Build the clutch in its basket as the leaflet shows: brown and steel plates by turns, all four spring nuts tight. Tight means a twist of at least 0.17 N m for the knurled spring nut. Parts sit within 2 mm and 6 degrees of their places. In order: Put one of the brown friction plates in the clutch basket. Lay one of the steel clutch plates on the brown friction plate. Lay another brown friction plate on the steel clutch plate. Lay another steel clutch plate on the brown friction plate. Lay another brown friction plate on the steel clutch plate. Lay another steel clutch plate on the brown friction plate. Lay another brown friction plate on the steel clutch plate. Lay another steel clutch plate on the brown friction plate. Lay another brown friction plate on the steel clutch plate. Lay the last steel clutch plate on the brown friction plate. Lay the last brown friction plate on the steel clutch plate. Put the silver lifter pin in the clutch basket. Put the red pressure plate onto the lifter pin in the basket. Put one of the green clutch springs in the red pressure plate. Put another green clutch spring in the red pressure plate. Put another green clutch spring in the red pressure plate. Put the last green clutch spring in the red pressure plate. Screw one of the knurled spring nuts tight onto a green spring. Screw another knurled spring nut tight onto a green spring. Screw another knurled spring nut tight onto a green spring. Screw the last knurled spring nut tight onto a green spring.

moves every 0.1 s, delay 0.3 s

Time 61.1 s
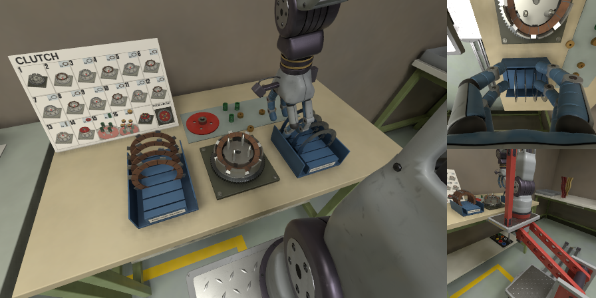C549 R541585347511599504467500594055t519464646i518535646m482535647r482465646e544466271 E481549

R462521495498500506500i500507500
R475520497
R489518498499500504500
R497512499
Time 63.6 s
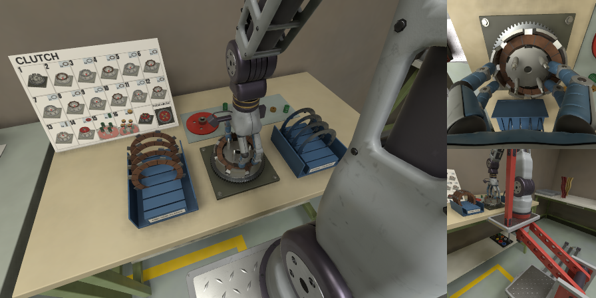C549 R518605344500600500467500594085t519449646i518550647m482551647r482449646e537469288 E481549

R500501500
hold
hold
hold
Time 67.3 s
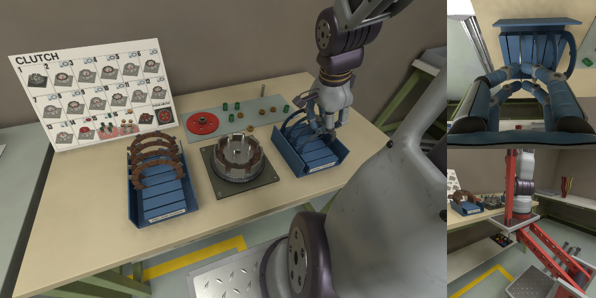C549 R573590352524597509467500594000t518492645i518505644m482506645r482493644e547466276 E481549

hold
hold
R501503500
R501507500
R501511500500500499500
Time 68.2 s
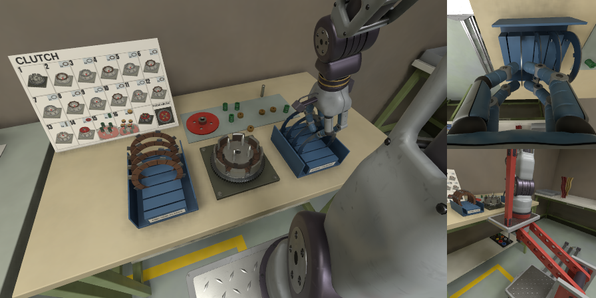C549 R573594351525596509467500594007t518489647i518511646m482511647r482489646e547467279 E481549

hold
hold
Rt500502500i500499500m500498500r500501500
Rt500505500i500495500m500495500r500504500
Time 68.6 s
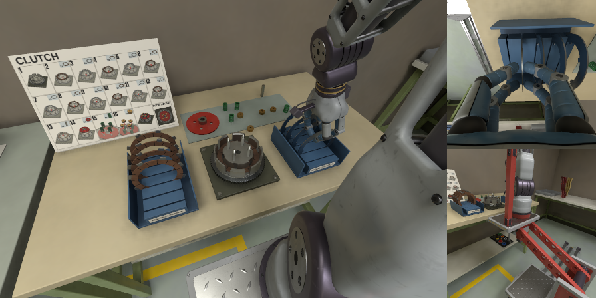C549 R573596351525596509467500594007t518489647i518511646m482511647r482489646e548467281 E481549

Rt500505500
Rt500505500i500495500m500495500r500504500
Rt500501500i500499500m500499500
Rt500514492i500481489m500480489r500519490
Rt500526483i500464474m500463474r500535475
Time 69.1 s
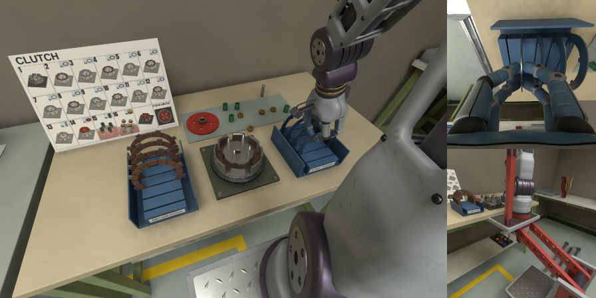C549 R573596351525596509467500594000t518492647i518509647m482508647r482492646e548467281 E481549

Rt500534474i500454460m500454459r500544461
Ri500456462m500455461r500543463
Rt500532476i500456463m500456462r500542464
R500495500
R500488501
R500477501499501500500
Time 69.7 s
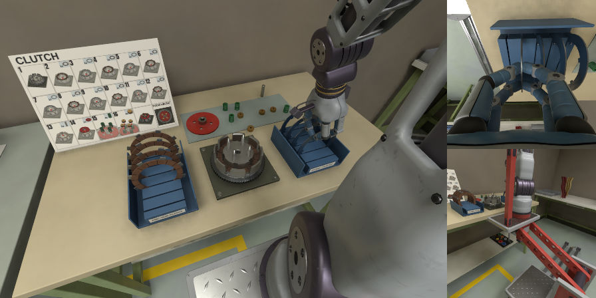C549 R573596351525596509467500594000t518495645i518506645m482506645r482495645e548467281 E481549

R500468501497501500500
R498462502494501499500
R494461504489502498500
R486467505484502498500
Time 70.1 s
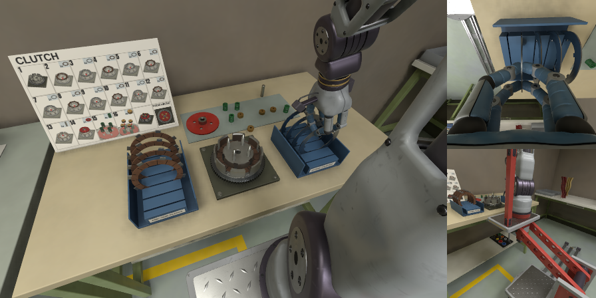C549 R573588351525597507467501594000t518496645i518506645m482506645r482495645e547466276 E481549

R477478506482502498500
R468489506481502497500
R463495507480503497500
R462497507480503497500
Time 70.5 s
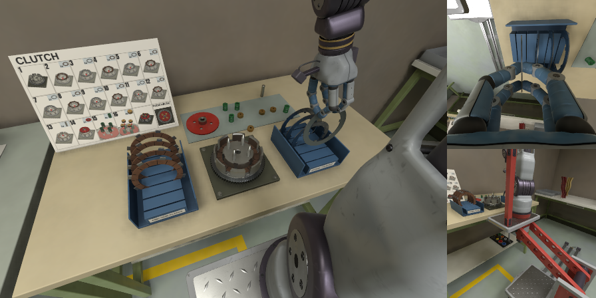C549 R568575352527596489470520593000t518496645i518506645m482506645r482495645e546467278 E481549

R463498507480503498500
R463500506480503498500
R461503507480503498500
R459508507480503497500
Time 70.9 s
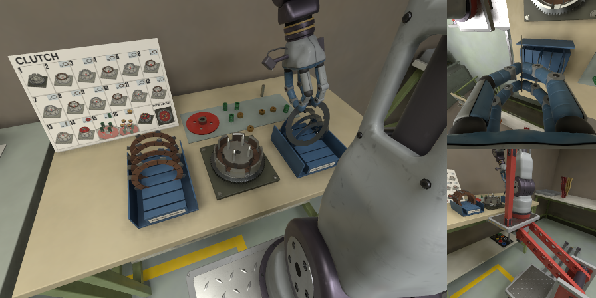C549 R553573354530588463474545585000t518496645i518506645m482506645r482495645e542470296 E481549

R458513507480503497500
R457517507480503497500
R455519507480503498500
R456521507481503498500
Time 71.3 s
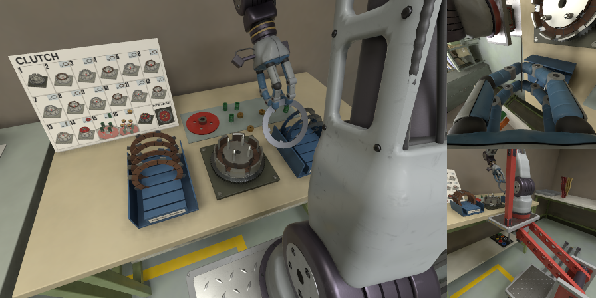C549 R539574356532575442479565573000t518496645i518506645m482506645r482495645e536476311 E481549

R458522505481502498500
R465525503483502498500
R475530502485502498500
R487529502489502499500
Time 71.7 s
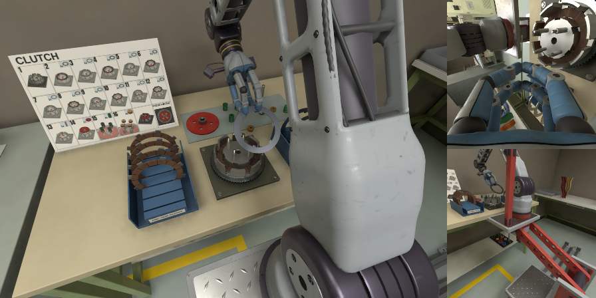C549 R521581358532555423484583553000t518496645i518506645m482506645r482495645e526490330 E481549

R495525501493502499500
R499516500496501500500
R500509500
hold
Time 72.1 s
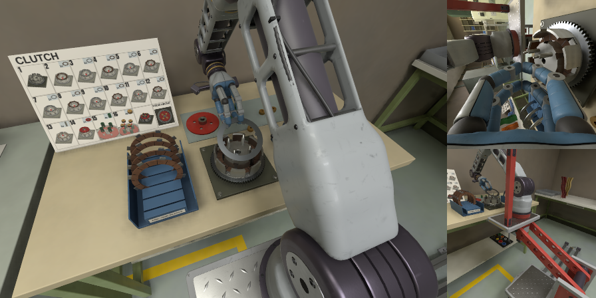C549 R512593358531538413488592536000t518496645i518506645m482506645r482495645e517508345 E481549

hold
hold
hold
R501503501
R501507501t500531477i500455462r500542465
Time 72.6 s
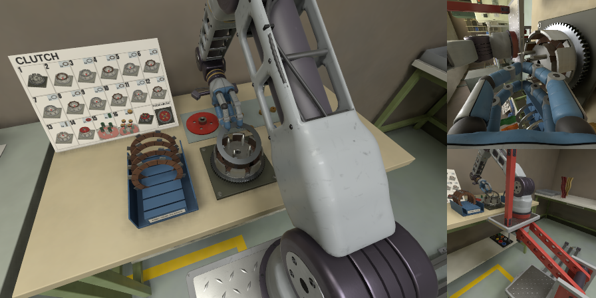C549 R512595358531537412488593535000t518496645i518506645m482506645r482495645e516510346 E481549

R501511500
R501513499
R501512500
R501509500t500524484i500464474m500464474r500534476
R500505500t500509496i500486494m500486494r500513494
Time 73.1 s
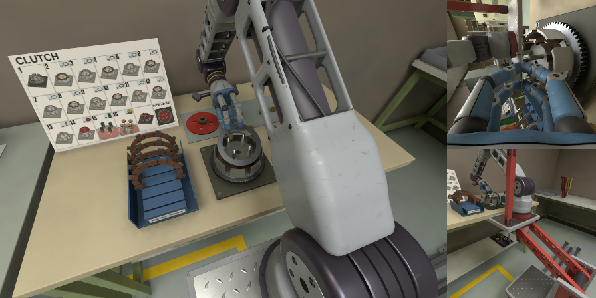C549 R512598358531537412488593535000t518496645i518506645m482506645r482495645e516512348 E481549

Rt500499500i500500501m500499500r500501500
Ri500501500m500501500r500499500
Rt500500499
Rt500500499i500500499m500500499r500500499
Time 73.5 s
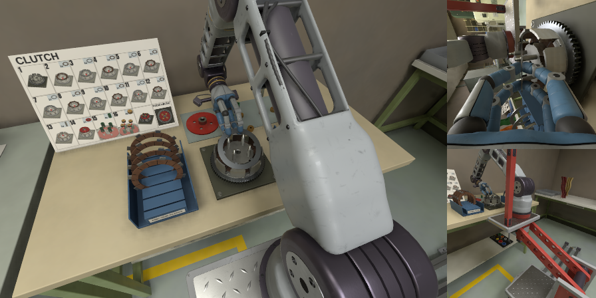C549 R513602358531537412488593535000t518495646i518507646m482506646r482494646e516513349 E481549

Rt500499499i500501499m500501499r500499499
hold
R500499501m500500499
R499497506503500501500
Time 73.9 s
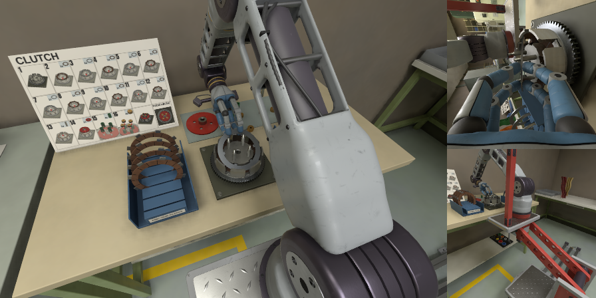C549 R513602358531537412488593535001t518492646i518509646m482509646r482492646e516513349 E481549

R497494512506500502500
R496492515507500502500
R495492515506500502500i500499500
R497495509t500499501i500500501m500501501r500499501
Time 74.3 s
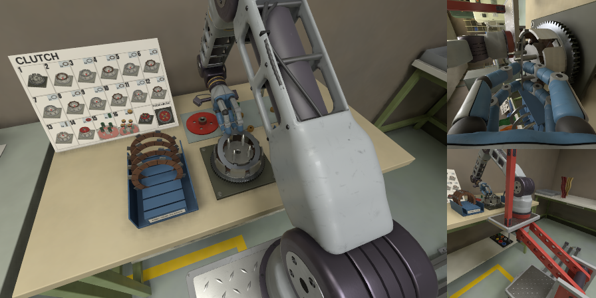C549 R512601359531538413487592536002t518492645i518510645m482510646r482491645e516513348 E481549

R498497504t500498501i500501501r500498501
Rt500497501m500502501
R499500500r500498501
hold
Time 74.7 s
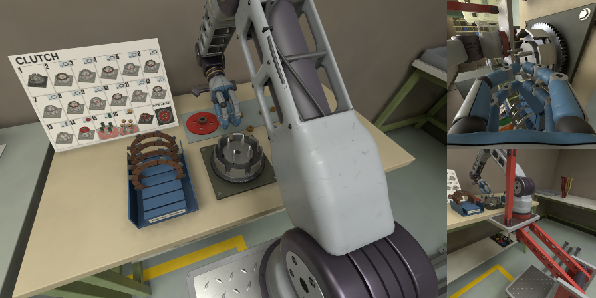C549 R511599365529546416485589543002t518491645i518510646m482510646r482491645e516511347 E481549

Ri500501500
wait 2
R500493500503500501500
R500485500507500502500
R501475499512500504500
R500471499515500505500
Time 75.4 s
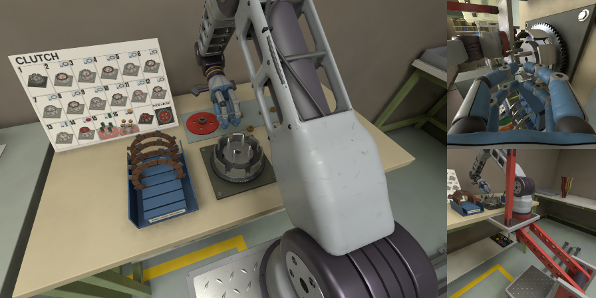C549 R510599365530546416485589543006t518489646i518511646m482511646r482489646e516511347 E481549

R495471493516500506500
R487476487516500505500
R476482477515500505500
R467487469514500505500
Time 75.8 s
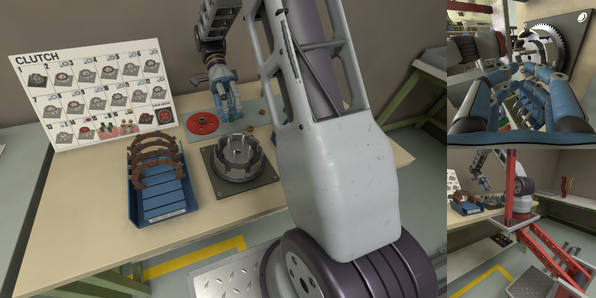C549 R510589365526561425480579558007t518489646i518511646m482511646r482489646e520496335 E481549

R461491464513500505500
R460493463513501505500
R461494463513501505500
R461494462513500504500
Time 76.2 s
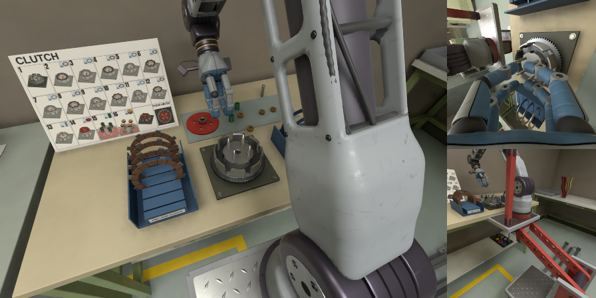C549 R500583355522577439475564572007t518489646i518511646m482511646r482489646e519483318 E481549

R460494461512500504500
R459494461512500505500
R459495462513500506500
R461496464513500505500
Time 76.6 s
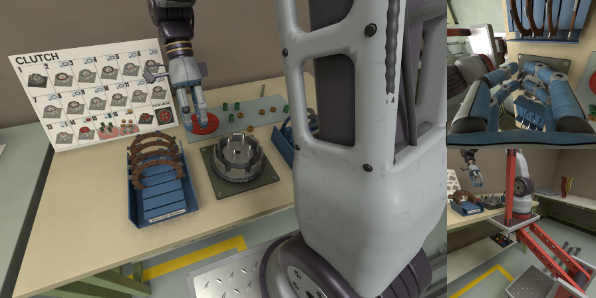C549 R484581340517587455471548583007t518489646i518511646m482511646r482489646e519475301 E481549

R468501471514501505500
R477506479515501506500
R488512488516500506500
R495516494516500506500
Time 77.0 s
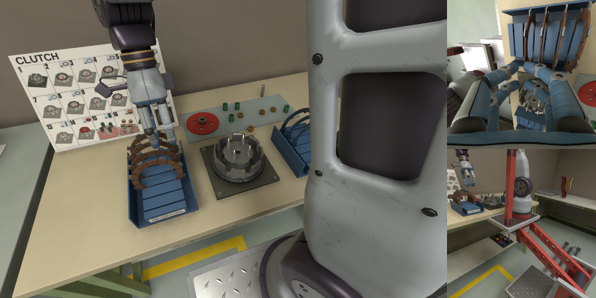C549 R468579325511595471468531590007t518489646i518511646m482511646r482489646e520471287 E481549

R499515498513500505500
R500511499510500504500
R500506500506500503500
hold
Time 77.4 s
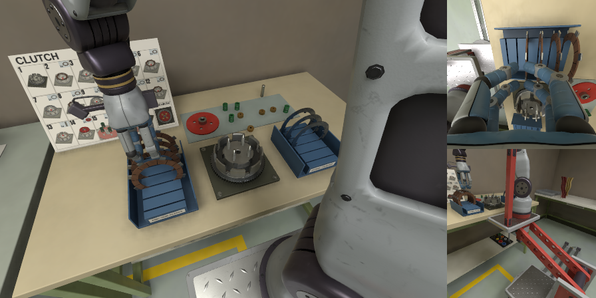C549 R463585321503600493467508594007t518489646i518511646m482511646r482489646e524469280 E481549

R501501500
hold
hold
hold
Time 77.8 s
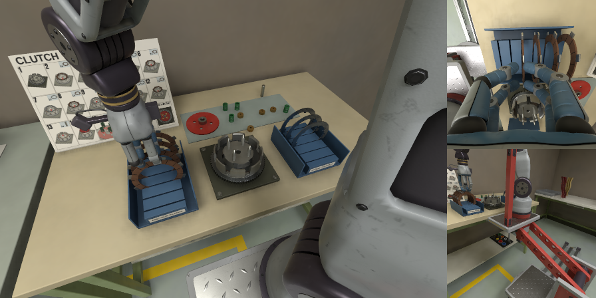C549 R463587321500600500467500594007t518489646i518511646m482511646r482489646e526468278 E481549

R500503500
R500506501
R500511501
R500514501501500500500
R500514501
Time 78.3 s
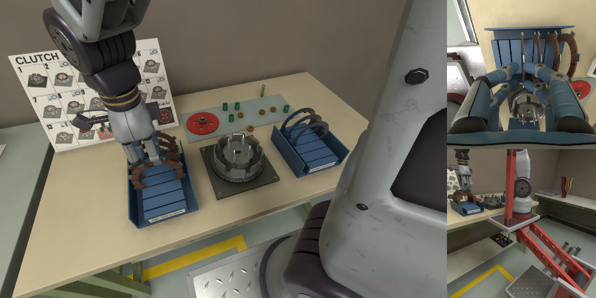C549 R463588321500600500467500594007t518489646i518511646m482511646r482489646e525469279 E481549

R500510500
R500506500
hold
hold
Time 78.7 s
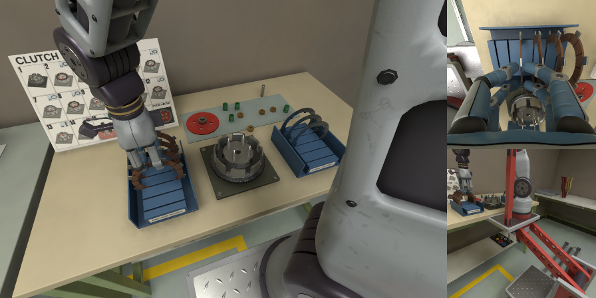C549 R463593322500600500467500594007t518489646i518511646m482511646r482489646e522469281 E481549

Rt500501500i500499500m500499500r500501500
Rt500504500i500496500m500496500r500505500
hold
Rt500504500i500496500m500496500r500505500
Rt501500500i500499500m500499500r500501499
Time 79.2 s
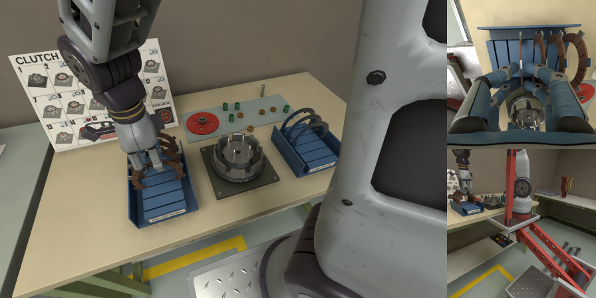C549 R463594322500600501467499594004t518490646i518510646m482510646r482490647e522469281 E481549

Rt500513493i500481490m500480490r500520489
Rt500525484i500464475m500464475r500537474
Rt500533476i500455462m500455461r500546461
Ri500457463m500456462r500544462
Rt500531478r500544463
R500495500i500457464
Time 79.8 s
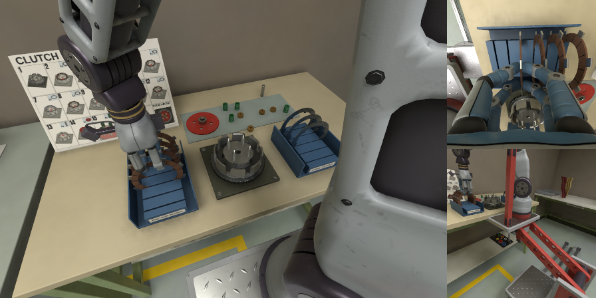C549 R463594322500600501467500594000t519494645i518506645m482506646r482494646e522469281 E481549

R499487500
R499476500499500500500
R499465500497501500500
R502459502493502499500
R506460504488503498500
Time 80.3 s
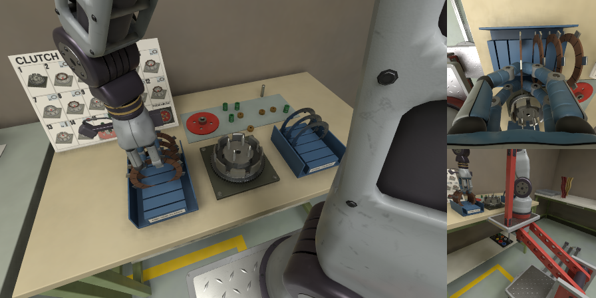C549 R463589322500600500467500594000t519494645i518506645m482506645r482494645e524469279 E481549

R513470510483504497500
R521482517481505497500
R528493523480506497500
R533497524480506497500
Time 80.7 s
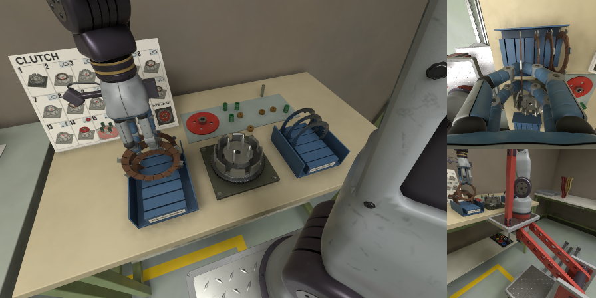C549 R465574323502599486471514595000t519494645i518506645m482506645r482494645e528468279 E481549

R534500525480505497500
R534501525481505497500
R534503526481505497500
R536505526480505497500
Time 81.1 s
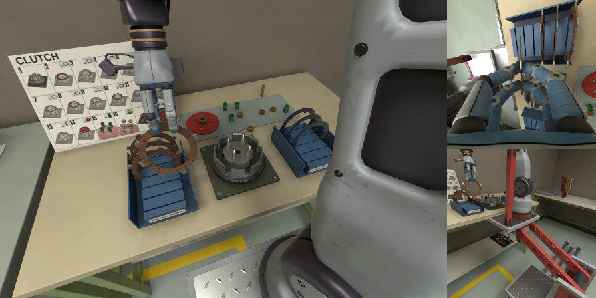C549 R476571331503592462478538590000t519494645i518506645m482506645r482494645e526470287 E481549

R537510527480505497500
R539514528480505497500
R540518529481505497500
R540521529480505497500
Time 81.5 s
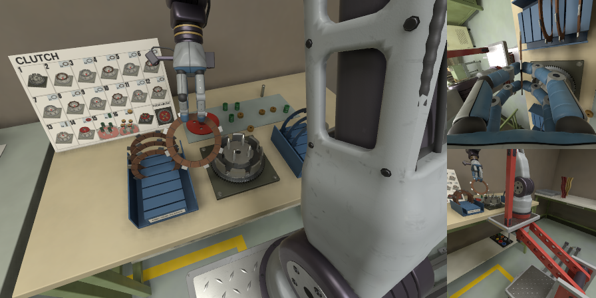C549 R490572340502579438486562578000t519494645i518506645m482506645r482494645e525475303 E481549

R539522527481505497500
R537523527481505497500
R531524522483505497500
R522530516485504497500
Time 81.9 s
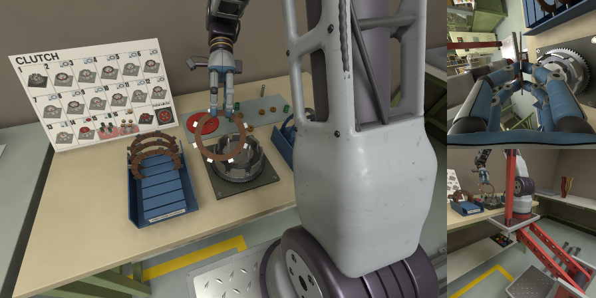C549 R507580353499556417495583556000t519494645i518506645m482506645r482494645e528490330 E481549

R512529508488503498500
R504526503491502499500
R501517500495501499500
R500509500
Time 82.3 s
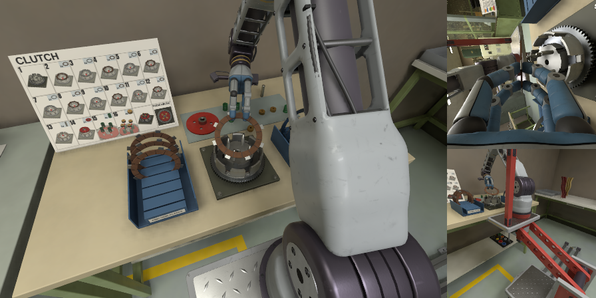C549 R517591360495537407501593537000t519494645i518506645m482506645r482494645e532506347 E481549

R499503500
R499501500
hold
hold
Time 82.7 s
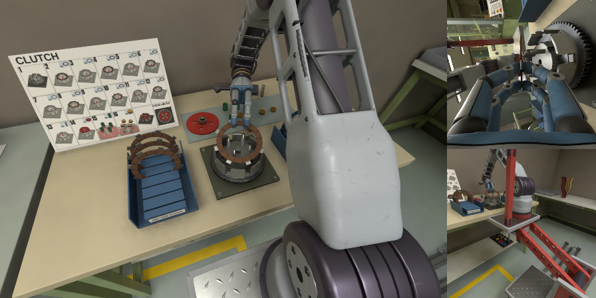C549 R517595360495533406502594533000t519494645i518506645m482506645r482494645e531510350 E481549

R500503500
R500507500
R500512500
R500513499
R500512499
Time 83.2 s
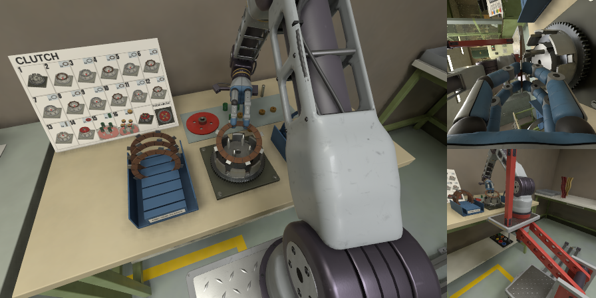C549 R517596360495533406502594533000t519494645i518506645m482506645r482494645e531511351 E481549

R500509499t499524485i500465475m500464474r500535475
R500506500t500508496i500486494m500486494r500514494
Rt500499500i500500501m500500501r500501500
Ri500501500m500501500r500499500
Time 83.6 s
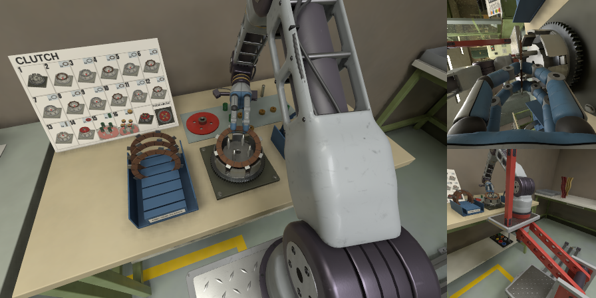C549 R517601359495533406502594533000t519494645i518506645m482506645r482494645e531514353 E481549

Rt500500499
Rt500500499i500500499m500500499r500500499
R500500500i500500499
R500498504502500500500m500499499
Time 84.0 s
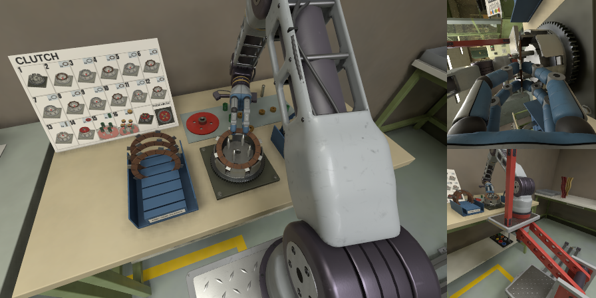C549 R517602360495533406502594533000t518491646i518508646m482508647r482492646e531514353 E481549

R500496508504500500500t500501500i500499499
R501495512506500500500r500501499
R501495514506500500500m500498499
R501494514505500500500
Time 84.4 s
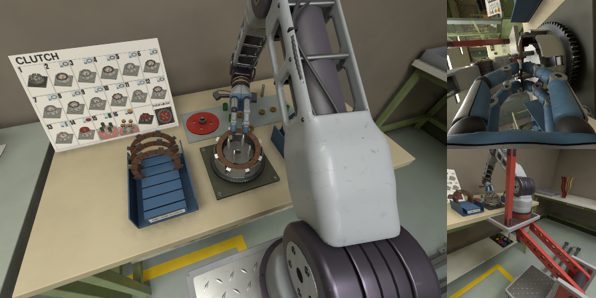C549 R517602360495535406502594534002t518491645i518509645m482509646r482492646e531513352 E481549

R501493512503500500500m500499500
R501495507i500501501m500502501r500498501
R500498503501500500500t500498501i500502501m500503501r500497501
Ri500503501r500497501
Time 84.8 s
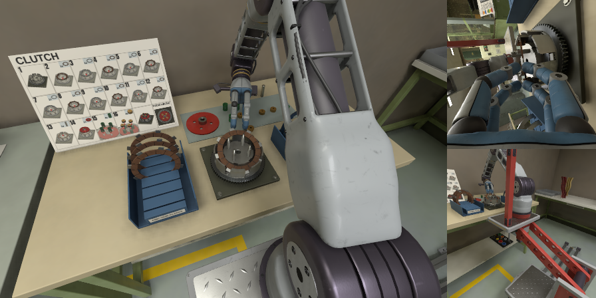C549 R517600366495541409502591541000t518492645i518508645m482508645r482492645e532512352 E481549

Rt500497502
R500500501t500498501i500502501r500498501
hold
Rm500501500
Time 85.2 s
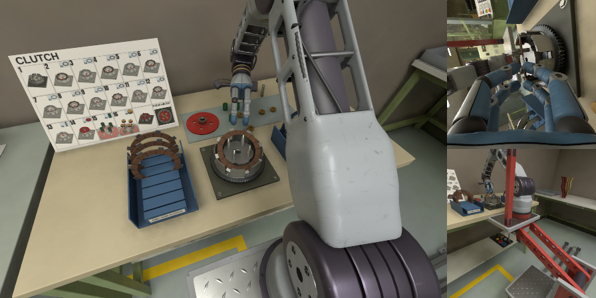C549 R517599367495542410502591542004t518490646i518510646m482510646r482490646e532512352 E481549

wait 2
R500496498503499500500t500496500i500503500m500504500r500497500
R499491496507497501500t500493500i500507500m500507500r500493500
R499487493513496502500t500490500i500510500m500510500r500490500
R499488492516495502500t500489500i500511500m500511500r500488500
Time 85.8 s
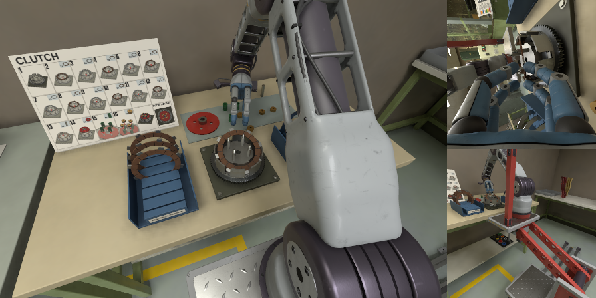C549 R517599367495543410502590543007t518489647i518512647m482511646r482489647e532511351 E481549

R500488490518495502500t500489500i500512500m500512500r500488500
R499491489518494502500t500489500i500512500m500512500r500488500
R500494486518494503500t500489500i500512500m500512500r500488500
R500498484518494502500t500489500i500512500m500512500r500488500
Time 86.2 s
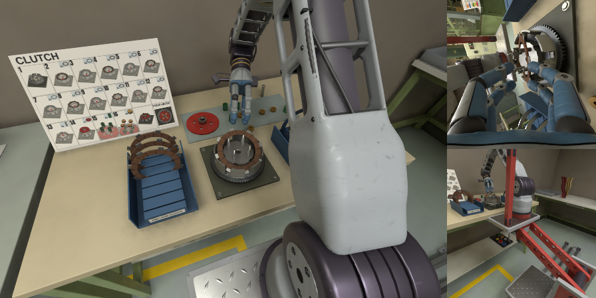C549 R517595365498556417498583556026t518479647i518520647m482520646r482480647e531502344 E481549

R500498483518495502500t500489500i500512500m500512500r500488500
R499498482518495502500t500488500i500512500m500512500r500488500
R499498482518495503500t500488500i500512500m500512500r500488500
R499499481518494503500t500491500i500510500m500510500r500490500
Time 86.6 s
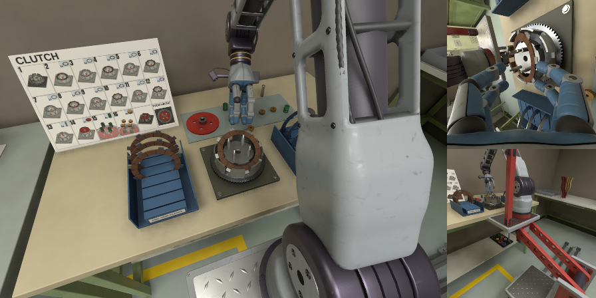C549 R517593360502574433490567574053t518465647i518534647m482534646r482466647e532488329 E481549

R499499482518494502500
R500499482518494502500
R500499482518495502500
R500500481518495503500
